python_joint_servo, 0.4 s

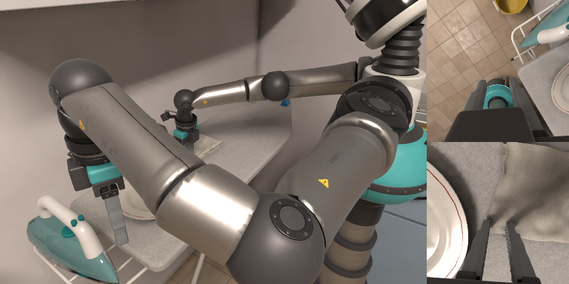R joints 77 -7 -84 37 -109 82 45, 529 45 898, 9 -4 -100, 0 -100 4, 24. L joints 106 92 -85 98 92 -111 70, 292 472 1098, 1 0 -100, 90 -45 0, 36. Torso joints 278. Camera -26 641 1435, 52 -70 -50, -81 -58 -3
right.servo_j([1.346, -0.127, -1.471, 0.647, -1.896, 1.431, 0.782])
right.gripper.move(0.024)
left.servo_j([1.854, 1.598, -1.482, 1.703, 1.609, -1.936, 1.220])
left.gripper.move(0.036)
torso.move(0.278)

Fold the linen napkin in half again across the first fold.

right.servo_j([1.344, -0.131, -1.473, 0.637, -1.897, 1.426, 0.778])
